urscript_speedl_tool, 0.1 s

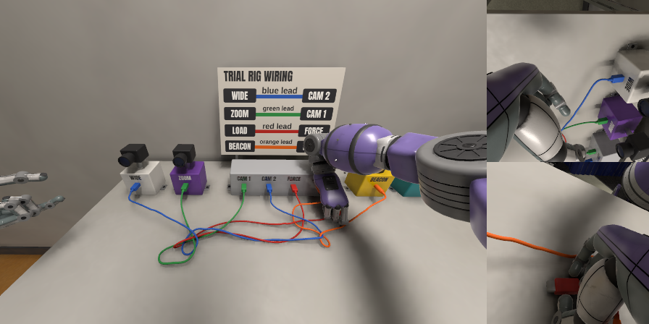R 276 397 334, 21 98 -1, -7 0 -100, 15, tips 17 26 106, 18 68 108, 6 43 74, -10 40 66. L -391 216 246, 80 3 59, 3 -100 0, 26, tips 15 -19 124, 15 -76 125, 6 -44 74, -10 -40 66. Base. Camera 393, 0 52 85, 100 0 0

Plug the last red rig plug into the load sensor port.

speedl(in_tool([0.000, 0.000, 0.000, 0.00, 0.00, 0.00]), a=5) # right
rq_move(223) # right
set_thumb([0.001, 0.030, -0.002]) # right
set_index([0.000, -0.031, 0.000]) # right
set_middle([0.000, 0.000, 0.000]) # right
set_ring([0.000, 0.000, 0.000]) # right
speedl(in_tool([0.000, 0.000, 0.000, 0.00, 0.00, 0.00]), a=5) # left
rq_move(186) # left
set_thumb([0.000, 0.000, 0.000]) # left
set_index([0.000, 0.000, 0.000]) # left
set_middle([0.000, 0.000, 0.000]) # left
set_ring([0.000, 0.000, 0.000]) # left
set_base([0.000, 0.000, 0.00])
